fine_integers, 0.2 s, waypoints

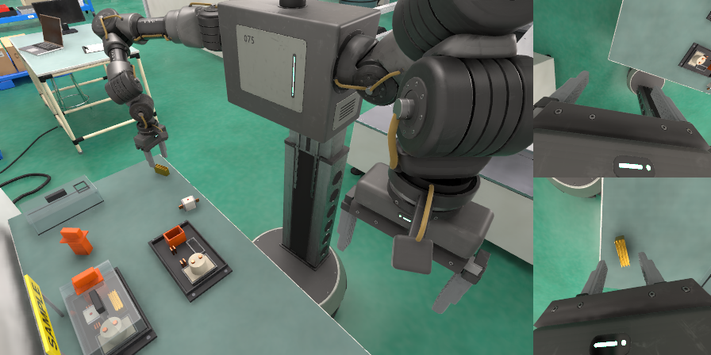R 300 -408 66, 0 0 -100, 96 29 0, 56. L 422 455 406, 0 0 -100, 0 -100 0, 110. Base. Camera 662 484 719, -55 -52 -65, -68 74 -2
29995,-40830,6637,18740,25147,-1,5553,42242,45473,40630,31411,1,-7,11000,0,0,0

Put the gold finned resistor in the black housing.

29990,-40781,6423,18747,25131,8,5553,42221,45533,40611,31412,1,-3,11000,1,0,-2
